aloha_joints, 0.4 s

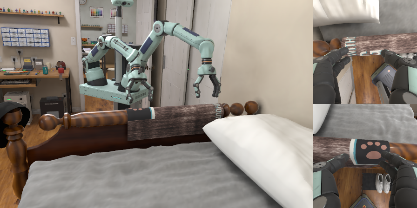R joints -66 73 -3 52 -43 43 116, 498 535 1119, 48 47 -75, 70 -71 0, 90, tips 0 -57 177, 15 55 178, -15 55 178. L joints 52 14 -27 78 -7 68 34, 250 850 1143, 17 17 -97, 70 -71 0, 90, tips 0 58 177, 15 -55 178, -15 -55 178. Torso joints 578. Camera 1598 1186 1526, -85 -42 -32, -46 89 5
[0.913, 0.253, -0.470, 1.363, -0.129, 1.184, 0.598, 0.59, 0.000, 0.058, 0.177, 0.015, -0.055, 0.178, -0.015, -0.055, 0.178, -1.145, 1.267, -0.047, 0.901, -0.743, 0.755, 2.028, 0.59, 0.000, -0.057, 0.177, 0.015, 0.055, 0.178, -0.015, 0.055, 0.178, 0.578]

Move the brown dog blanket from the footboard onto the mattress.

[0.920, 0.292, -0.463, 1.389, -0.081, 1.107, 0.611, 0.60, 0.000, 0.058, 0.177, 0.015, -0.056, 0.178, -0.015, -0.056, 0.178, -1.123, 1.356, -0.039, 0.780, -0.737, 0.777, 1.987, 0.59, 0.000, -0.057, 0.177, 0.015, 0.056, 0.178, -0.015, 0.056, 0.178, 0.578]
